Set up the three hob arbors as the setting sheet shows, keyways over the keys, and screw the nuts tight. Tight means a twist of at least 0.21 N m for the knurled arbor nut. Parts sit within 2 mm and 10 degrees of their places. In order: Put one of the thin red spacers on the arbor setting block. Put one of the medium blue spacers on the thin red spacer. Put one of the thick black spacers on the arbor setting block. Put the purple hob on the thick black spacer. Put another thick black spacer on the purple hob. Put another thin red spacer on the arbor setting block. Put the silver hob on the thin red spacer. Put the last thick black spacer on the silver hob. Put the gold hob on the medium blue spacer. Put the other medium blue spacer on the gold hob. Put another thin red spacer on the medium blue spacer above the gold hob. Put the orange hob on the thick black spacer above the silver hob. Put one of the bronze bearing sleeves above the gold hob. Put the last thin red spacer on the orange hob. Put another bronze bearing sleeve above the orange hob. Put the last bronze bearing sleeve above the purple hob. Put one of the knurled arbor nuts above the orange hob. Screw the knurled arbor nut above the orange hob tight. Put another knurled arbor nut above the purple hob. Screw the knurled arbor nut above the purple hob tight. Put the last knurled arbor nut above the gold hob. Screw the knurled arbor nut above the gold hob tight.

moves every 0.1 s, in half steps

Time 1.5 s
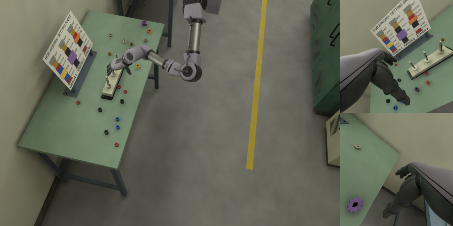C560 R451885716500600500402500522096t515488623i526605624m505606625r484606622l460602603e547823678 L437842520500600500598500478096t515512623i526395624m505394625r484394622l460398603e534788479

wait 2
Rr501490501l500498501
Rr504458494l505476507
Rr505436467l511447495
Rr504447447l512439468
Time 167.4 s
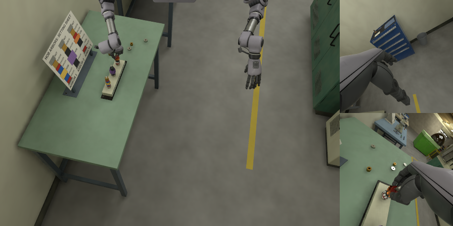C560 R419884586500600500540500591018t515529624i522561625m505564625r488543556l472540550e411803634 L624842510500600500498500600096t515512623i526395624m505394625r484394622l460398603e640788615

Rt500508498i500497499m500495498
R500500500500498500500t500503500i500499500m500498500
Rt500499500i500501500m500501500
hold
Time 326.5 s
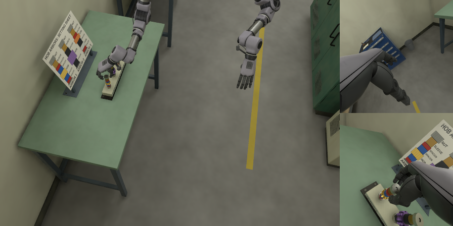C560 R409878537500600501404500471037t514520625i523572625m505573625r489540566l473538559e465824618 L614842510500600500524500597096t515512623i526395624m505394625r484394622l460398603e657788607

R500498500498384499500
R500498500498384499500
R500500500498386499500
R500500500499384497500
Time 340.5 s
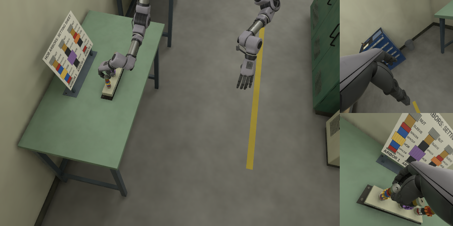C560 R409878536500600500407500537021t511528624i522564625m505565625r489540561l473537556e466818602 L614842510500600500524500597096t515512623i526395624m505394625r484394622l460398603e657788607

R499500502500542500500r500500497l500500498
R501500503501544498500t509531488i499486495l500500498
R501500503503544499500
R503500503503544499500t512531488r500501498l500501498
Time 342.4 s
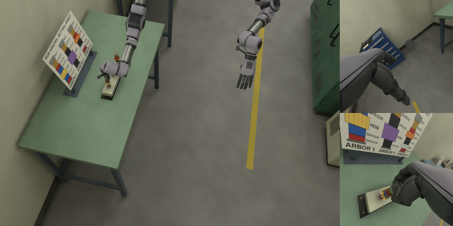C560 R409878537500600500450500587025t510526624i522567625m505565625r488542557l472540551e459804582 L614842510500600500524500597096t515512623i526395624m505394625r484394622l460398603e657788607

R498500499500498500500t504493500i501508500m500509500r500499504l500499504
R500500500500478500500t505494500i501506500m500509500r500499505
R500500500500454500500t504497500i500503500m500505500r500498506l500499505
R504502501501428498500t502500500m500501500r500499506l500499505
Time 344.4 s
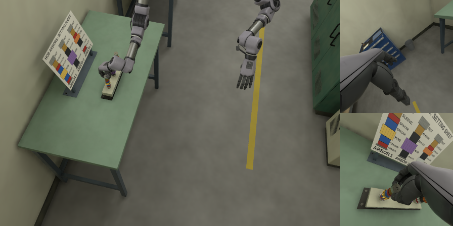C560 R408878536500600499419500558020t509529624i522563625m505565625r489540560l473538555e464814594 L614842510500600500524500597096t515512623i526395624m505394625r484394622l460398603e657788607

R503500503503542499500t511534486r500501497l500501498
R503500505500542500500
R503500505500542500500t515534486r500501498l500501498
R505500504501538498500
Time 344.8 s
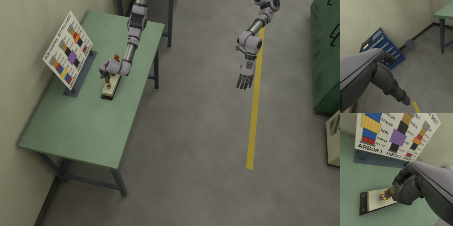C560 R408878536499600500439500579020t507529624i522563625m505565625r488541557l473539553e461807586 L614842510500600500524500597096t515512623i526395624m505394625r484394622l460398603e657788607

R503500503501528498500t517535485r500501499l500501498
R498498499500516500500
hold
Rt515534486i498481493m500488494r500501499l500501499
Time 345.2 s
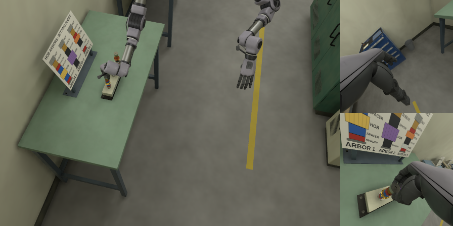C560 R409878537500600500449500586019t510530624i522565626m505562624r488542556l472540551e460804583 L614842510500600500524500597096t515512623i526395624m505394625r484394622l460398603e657788607

hold
Rt512526491i499485495m500491496
Rt504509498i499495499m500497499
Rt499500500i500501500m500501500r500499501l500499501
Rt500499500
R497498497i500501500
R499490497t502500500i500501500m500501500
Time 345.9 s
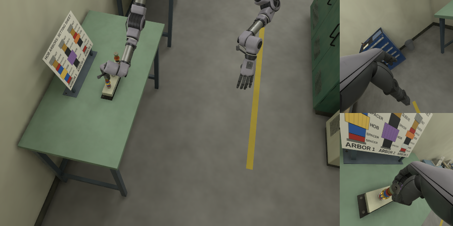C560 R409878537500600500450500586024t508527624i522567626m505565625r488542556l472540551e459804582 L614842510500600500524500597096t515512623i526395624m505394625r484394622l460398603e657788607

R498476499t502499500i500502500m500501500
R498448499t502495500i501505500m500505500r500500501l500500501
R492420498t504491500i501507500m500510500r500499505l500499504
R473406491t504490500i501509499m500512500r500498506l500499504
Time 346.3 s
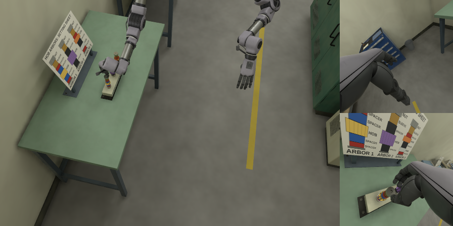C560 R408868537500600500450500587033t511523624i523572626m505570625r488542558l472539553e459806585 L614842510500600500524500597096t515512623i526395624m505394625r484394622l460398603e657788607

R448400485t504490500i501510499m500512500r500498506l500499505
R426414476t502490500i501510500m500511500r500499505l500499504
R418438474m500507500
R437466480l500499502
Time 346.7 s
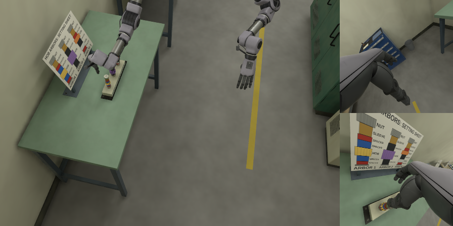C560 R395851532500600500450500587058t514511624i524583626m505584625r489540565l473538558e450798580 L614842510500600500524500597096t515512623i526395624m505394625r484394622l460398603e657788607

R462486488
R487500496r500500501l500500501
hold
hold
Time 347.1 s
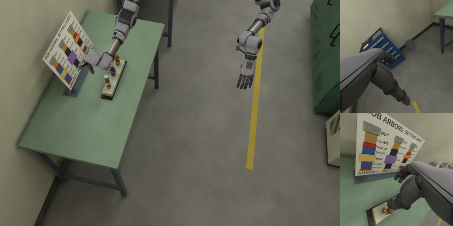C560 R390849531500600500450500587060t514509624i524584626m505585625r489540566l473538559e447793576 L614842510500600500524500597096t515512623i526395624m505394625r484394622l460398603e657788607

Rt501500500
hold
hold
hold
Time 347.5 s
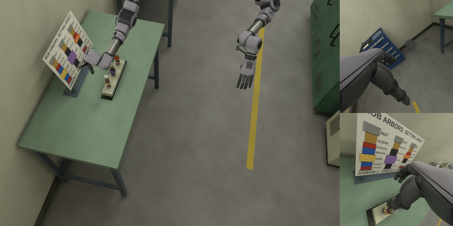C560 R390849531500600500450500587060t515509624i524584626m505585625r489540566l473538560e447793576 L614842510500600500524500597096t515512623i526395624m505394625r484394622l460398603e657788607

hold
hold
hold
hold
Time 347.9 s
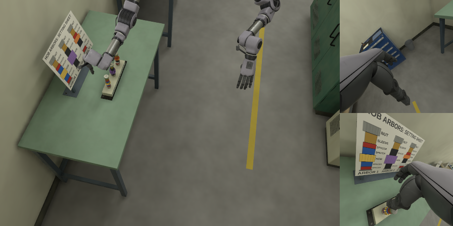C560 R390849531500600500450500587060t515509624i524584626m505585625r489540566l473538560e447793576 L614842510500600500524500597096t515512623i526395624m505394625r484394622l460398603e657788607

done
